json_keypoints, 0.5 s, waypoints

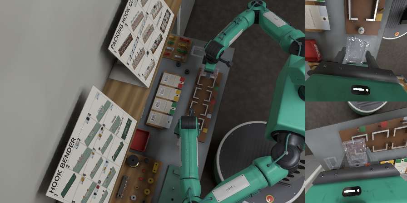R 459 -205 101, 0 0 -100, 0 100 0, 63. L 474 189 90, 0 0 -100, -99 12 0, 63. Base. Camera 387 742 1755, 17 -38 -91, -95 -31 -4
{"right": {"points": [458.7, -204.4, 220.7, 458.7, -246.2, 100.9, 458.7, -163.7, 100.5]}, "left": {"points": [473.9, 189.2, 210.1, 433.3, 194.0, 90.0, 515.2, 184.1, 90.2]}, "base": [0.0, 0.0, 0.000]}

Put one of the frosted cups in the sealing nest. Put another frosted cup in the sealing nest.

{"right": {"points": [460.0, -185.1, 176.6, 461.0, -225.5, 56.6, 460.3, -144.5, 56.7]}, "left": {"points": [470.0, 157.7, 220.7, 434.4, 176.6, 100.6, 505.9, 138.4, 100.8]}, "base": [0.0, -0.1, 0.000]}
